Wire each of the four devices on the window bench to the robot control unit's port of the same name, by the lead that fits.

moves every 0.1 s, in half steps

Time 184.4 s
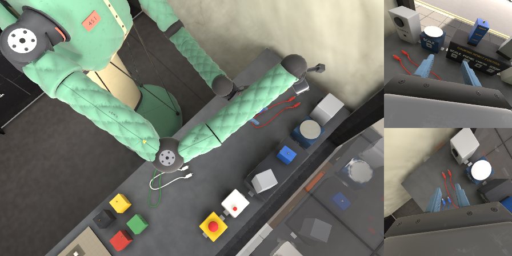C571 R583770380532594514534502406033e458729307 L550795363574545450445498417066e448811492

R509568520500494500500 L477472604526496539500
R514584525499492499500 L477470604526498542500
R514596528499490499500 L477468601527498544500
R512602528499490499500e513538552 L476466602529500545500
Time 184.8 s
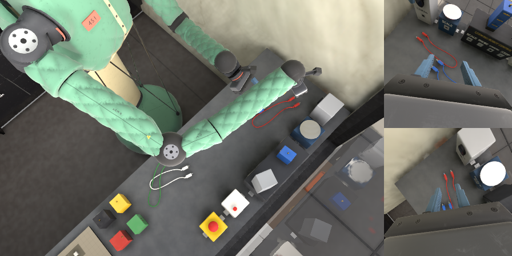C571 R586787386532594515540502408033e459736314 L545790384558572462447498415066e455809500

R512602525500490500500e513534552 L477466595527500544500
R512598525499490499500 L478466588526500539500
R509598525499490499500 L481470574522498532500
R509588523499492499500 L486478554516498524500
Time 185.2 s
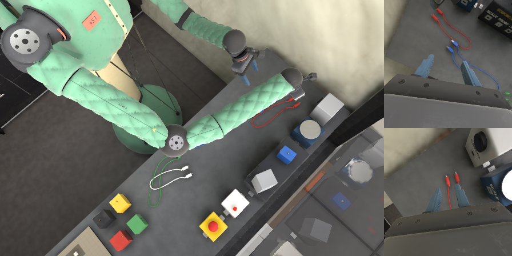C571 R589809391530594517546501411033e461744323 L541784402536590476447498415066e463805501

R509572517499494499500 L489486531510500515500
R504554513500494500500 L494492511
R500528506
R497508503
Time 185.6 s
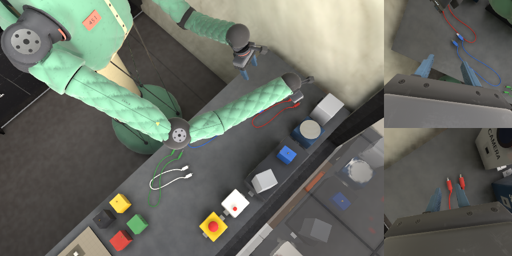C571 R591822394529594518550501413033e461749330 L540783406530593480447498415066e465805501

hold
hold
hold
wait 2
R497496497 L497498497
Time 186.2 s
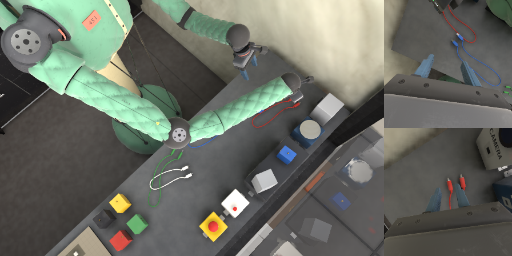C571 R591822394529594518550501413033e461749331 L540783406530593480447498415066e465805501

L496498496
hold
hold
hold
